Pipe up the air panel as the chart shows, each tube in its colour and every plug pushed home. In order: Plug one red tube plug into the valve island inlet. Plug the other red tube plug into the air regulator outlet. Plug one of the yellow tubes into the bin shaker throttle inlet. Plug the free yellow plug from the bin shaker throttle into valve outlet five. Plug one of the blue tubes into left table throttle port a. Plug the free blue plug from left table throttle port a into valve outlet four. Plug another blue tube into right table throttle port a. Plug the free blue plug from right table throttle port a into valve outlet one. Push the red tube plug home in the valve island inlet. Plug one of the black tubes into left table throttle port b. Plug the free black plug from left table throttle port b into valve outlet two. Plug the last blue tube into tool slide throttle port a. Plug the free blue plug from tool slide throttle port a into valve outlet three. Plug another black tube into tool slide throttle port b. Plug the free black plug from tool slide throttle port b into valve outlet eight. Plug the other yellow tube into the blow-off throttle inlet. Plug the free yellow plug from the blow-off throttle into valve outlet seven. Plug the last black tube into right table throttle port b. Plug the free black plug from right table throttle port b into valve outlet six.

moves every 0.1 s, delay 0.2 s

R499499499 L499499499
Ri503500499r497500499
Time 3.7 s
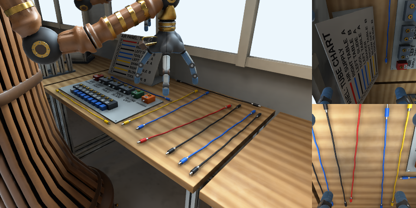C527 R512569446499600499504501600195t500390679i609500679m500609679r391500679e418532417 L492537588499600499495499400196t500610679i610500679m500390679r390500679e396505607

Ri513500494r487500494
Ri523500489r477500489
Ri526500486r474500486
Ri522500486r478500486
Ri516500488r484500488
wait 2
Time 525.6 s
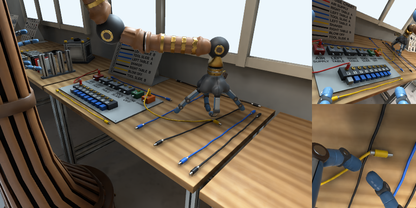C527 R561614462499600501510501400018t500481663i646500657m500519663r354500657e460527470 L337564543598498518504405468196t500610679i610500679m500391679r391500679e287495455

R499504499500500499500
hold
R499499500
hold
hold
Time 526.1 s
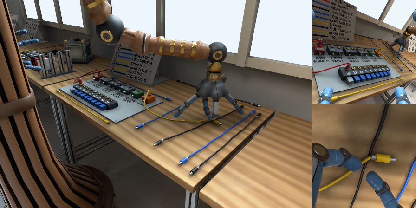C527 R561618462500600501510501400018t500481663i646500657m500519663r354500657e459527469 L337564543598498518504405468196t500610679i610500679m500391679r391500679e287495455

hold
R499499500
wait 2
R499500500
R499502501
R500504501
R500505501
R500506501
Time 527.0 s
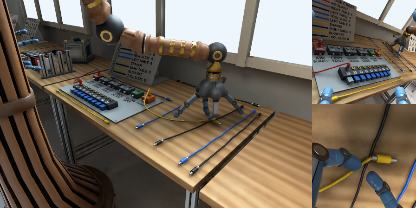C527 R560619462500600501510501400018t500481663i646500657m500519663r354500657e459527469 L337564543598498518504405468196t500610679i610500679m500391679r391500679e287495455

R499506500
R499505500
R499503500
hold
hold
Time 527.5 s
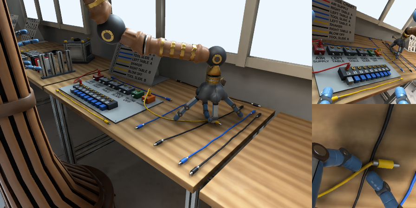C527 R561622462500600501510501400018t500481663i646500657m500519663r354500657e460527469 L337564543598498518504405468196t500610679i610500679m500391679r391500679e287495455

hold
Rt500505500m500495499
hold
Rt500505500m500495500
Rt500505500m500495500
Rt500505500m500495500
Rt500505500m500495500
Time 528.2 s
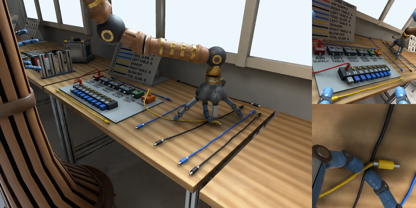C527 R561622462500600501510501400009t500486663i646500657m500514663r354500657e460527469 L337564543598498518504405468196t500610679i610500679m500391679r391500679e287495455

Rt500505500m500495500
Rt500500499m500499499
Rt500502498i497500503m500495497r503500503
R499500499t500503497i494500505m500494495r506500505
Rt500504498i492500506r508500506
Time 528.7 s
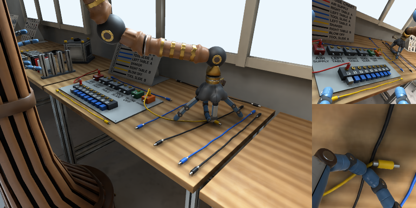C527 R561622462500600501510501400000t500492663i646500657m500509663r354500657e460527469 L337564543598498518504405468196t500610679i610500679m500391679r391500679e287495455

R500499500i492500506m500495497r508500506
Ri492500506r508500506
R499499500i492500505r507500505
Ri492500505r508500505
Ri492500505r508500505
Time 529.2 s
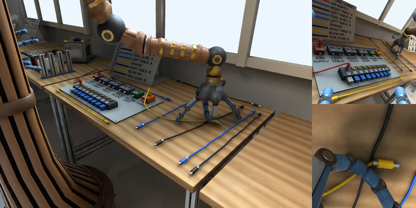C527 R561622462500600501510501400000t500492663i636500665m500508663r364500665e460527469 L337564543598498518504405468196t500610679i610500679m500391679r391500679e287495455

Rr507500504
Ri495500503r505500503
Ri495500503r505500503
Ri495500503r504500503
Rr504500503
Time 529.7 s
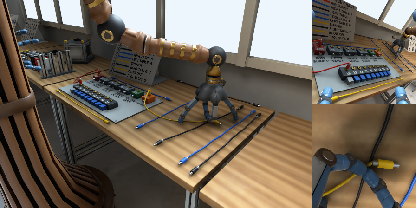C527 R561622462500600501510501400000t500492663i624500672m500508663r375500672e460527469 L337564543598498518504405468196t500610679i610500679m500391679r391500679e287495455

R499499500
R499498500
R499496500
R499493500
R499490500
R499489500
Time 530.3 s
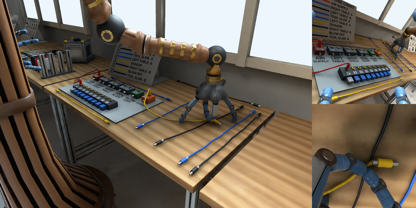C527 R561621462500600501510501400000t500492663i622500674m500508663r378500674e460527469 L337564543598498518504405468196t500610679i610500679m500391679r391500679e287495455

R499488500
R498487500
R497486500
R496484500
R495482500
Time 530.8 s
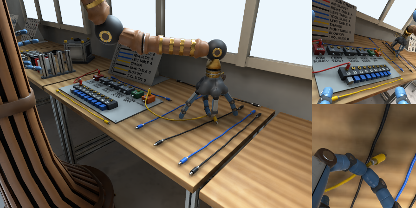C527 R560615463501600501510501400000t500492663i621500674m500508663r379500675e458528469 L337564543598498518504405468196t500610679i610500679m500391679r391500679e287495455

R494481501
R494483500
R495486500
R497491500
R499496500
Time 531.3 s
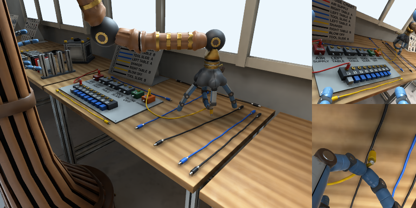C527 R558606463501600501510500400000t500492663i621500674m500508663r379500675e454529468 L337564543598498518504405468196t500610679i610500679m500391679r391500679e287495455

hold
hold
hold
hold
hold
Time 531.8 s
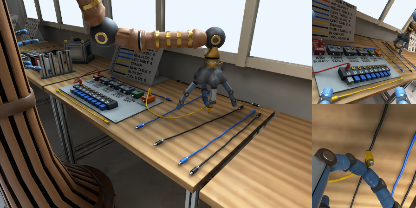C527 R557604463500600501510501400000t500492663i621500674m500508663r379500675e454529468 L337564543598498518504405468196t500610679i610500679m500391679r391500679e287495455

hold
hold
hold
hold
hold
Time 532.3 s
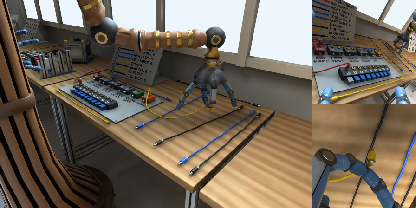C527 R557604463500600501510501400000t500492663i621500674m501508663r379500675e454529468 L337564543598498518504405468196t500610679i610500679m500391679r391500679e287495455

hold
hold
hold
hold
hold
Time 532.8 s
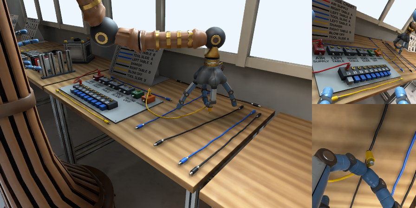C527 R557604463500600501510501400000t500492663i621500674m501508663r379500675e454529468 L337564543598498518504405468196t500610679i610500679m500391679r391500679e287495455

hold
hold
hold
hold
hold
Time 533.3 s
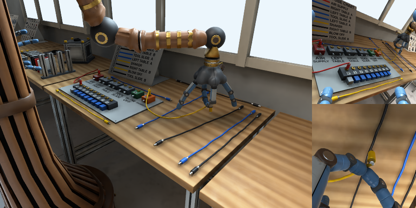C527 R557604463500600501510501400000t500492663i621500674m501508663r379500675e454529468 L337564543598498518504405468196t500610679i610500679m500391679r391500679e287495455

hold
hold
hold
hold
hold
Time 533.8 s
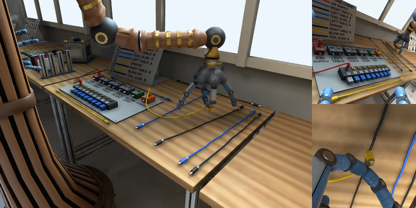C527 R557604463500600501510501400000t500492663i621500674m501508663r379500675e454529468 L337564543598498518504405468196t500610679i610500679m500391679r391500679e287495455

hold
hold
hold
hold
hold
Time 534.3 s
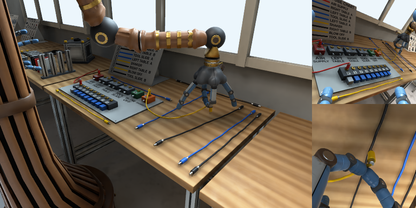C527 R557604463500600501510501400000t500492663i621500674m501508663r379500675e454529468 L337564543598498518504405468196t500610679i610500679m500391679r391500679e287495455

hold
hold
hold
hold
hold
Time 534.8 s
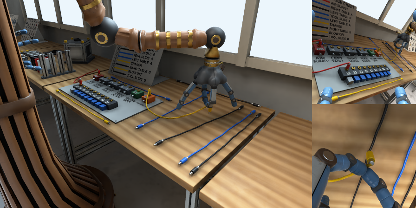C527 R557604463500600501510501400000t500492663i621500674m501508663r379500675e454529468 L337564543598498518504405468196t500610679i610500679m500391679r391500679e287495455

hold
hold
hold
hold
hold
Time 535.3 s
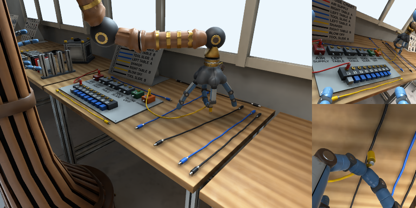C527 R557604463500600501510501400000t500492663i621500674m501508663r379500675e454529468 L337564543598498518504405468196t500610679i610500679m500391679r391500679e287495455

hold
hold
hold
hold
hold
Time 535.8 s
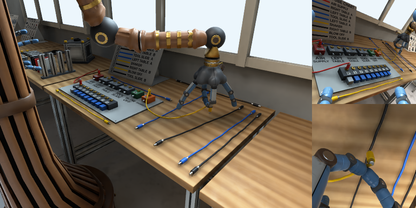C527 R557604463500600501510501400000t500492663i621500674m501508663r379500675e454529468 L337564543598498518504405468196t500610679i610500679m500391679r391500679e287495455

hold
hold
hold
hold
hold
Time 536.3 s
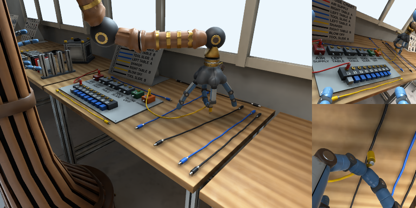C527 R557604463500600501510501400000t500492663i621500674m501508663r379500675e454529468 L337564543598498518504405468196t500610679i610500679m500391679r391500679e287495455

hold
hold
R494492499500497500500t500504497i501500500m500494495r499500499
R488484498500492500500t500507494i501500499m500489491
R481478497500488500500t500509493i499500500m499486489r501500500
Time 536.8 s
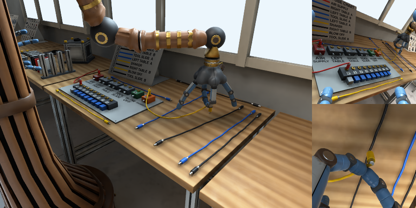C527 R557604463500600501510501401000t500493662i621500674m501508663r379500675e454529468 L337564543598498518504405468196t500610679i610500679m500391679r391500679e287495455

R476475496500486500500i496500502r503500501
R475474496500485500500i496500502m500486488r504500502
R475476495500484501500i496500502r504500502
R474480497500484501500i497500502r503500502
R473483499500484501500
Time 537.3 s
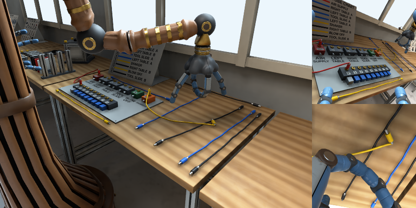C527 R546592461502600500534500406000t500494662i619500676m501506662r381500675e444534458 L337564543598498518504405468196t500610679i610500679m500391679r391500679e287495455

R473485500500484502500i498500501r502500501
R474487500501484502500
R475489501501484501500
R475491501500484501500
R475491502500484501500
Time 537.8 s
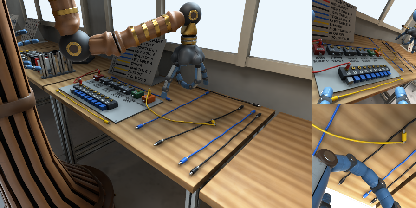C527 R532583461501600501561500420000t500494662i615500677m501506662r385500677e434537442 L337564543598498518504405468196t500610679i610500679m500391679r391500679e287495455

R474491503500484501500e491499468
R474491504501484501500
R474492504501484501500
R474493504500484501500
R474495505500484501500
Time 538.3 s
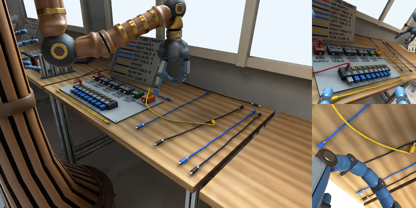C527 R519578462501600501582499442000t500494662i615500677m501506662r385500677e427537424 L337564543598498518504405468196t500610679i610500679m500391679r391500679e287495455

R475497505500484502500
R475498504500484502500e496493474
R475499505500484501500
R476500506501484500500
R477501508501484501500
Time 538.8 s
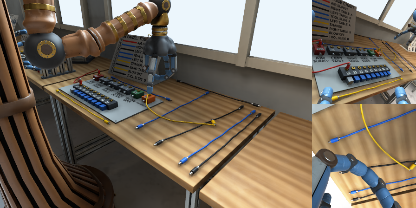C527 R505576465500600500595500469000t500494662i615500677m501506662r385500677e423533409 L337564543598498518504405468196t500610679i610500679m500391679r391500679e287495455

R477502509500484501500
R477502511500484501500
R477502512500484501500
R478503514500484501500
R478503515500484500500e506495489
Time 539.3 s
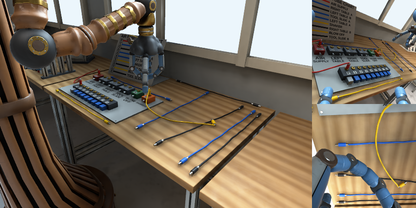C527 R492576469500600500600500500000t500494662i615500677m501506662r385500677e422530398 L337564543598498518504405468196t500610679i610500679m500391679r391500679e287495455

R478503516500484500500
R479503515501485501500
R487502510501491501500
hold
hold
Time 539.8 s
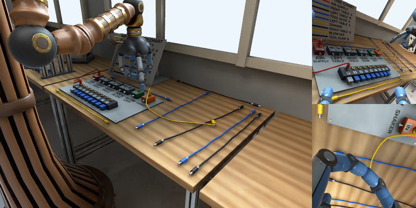C527 R480578477500600500596500528000t500494662i615500677m501506662r385500677e425527393 L337564543598498518504405468196t500610679i610500679m500391679r391500679e287495455

R500500500
hold
hold
R501500501
hold
hold
